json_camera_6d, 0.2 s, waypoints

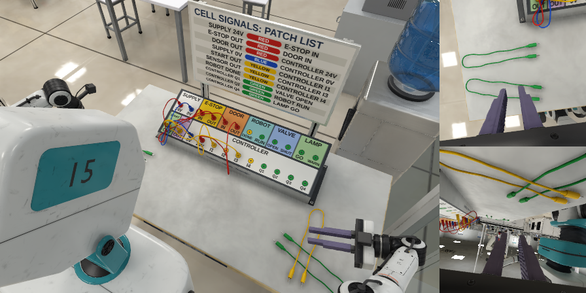R 283 272 888, -92 -4 40, -28 78 -56, 23. L -431 -23 1033, 8 49 87, 88 37 -29, 23. Base. Camera 981, 0 -62 -79
{"right": {"position": [0.283, 0.272, 0.888], "rotation": [0.285, 0.628, 0.724, -0.283, 0.777, -0.562], "gripper": 0.023}, "left": {"position": [-0.431, -0.023, 1.033], "rotation": [0.462, -0.789, 0.404, 0.884, 0.370, -0.286], "gripper": 0.023}, "base": [0.000, 0.000, 0.000]}

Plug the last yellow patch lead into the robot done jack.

{"right": {"position": [0.282, 0.280, 0.886], "rotation": [0.400, 0.507, 0.764, -0.115, 0.855, -0.506], "gripper": 0.023}, "left": {"position": [-0.431, -0.023, 1.033], "rotation": [0.462, -0.789, 0.404, 0.884, 0.370, -0.287], "gripper": 0.023}, "base": [0.000, 0.000, 0.000]}
